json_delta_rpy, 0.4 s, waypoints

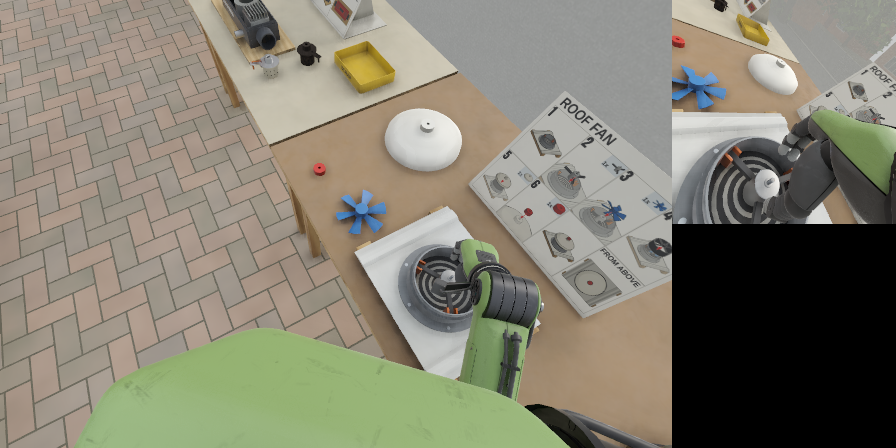R 385 -166 130, 0 0 -100, 100 -4 0, 56, tips 15 11 124, 24 82 126, 6 82 125, -10 41 66. Base. Camera 111 16 767, 44 12 -89, 26 -96 0

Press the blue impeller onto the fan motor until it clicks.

{"arm": {"position": {"x": 0.0, "y": -0.1, "z": 5.1}, "rotation": {"roll": -0.1, "pitch": 0.1, "yaw": 0.0}, "thumb": {"thumb_x": 0.1, "thumb_y": -0.4, "thumb_z": 0.0}, "index": {"index_x": 0.0, "index_y": 0.2, "index_z": 0.0}, "middle": {"middle_x": -0.1, "middle_y": -0.1, "middle_z": 0.0}, "ring": {"ring_x": 0.0, "ring_y": -0.3, "ring_z": -0.4}}}
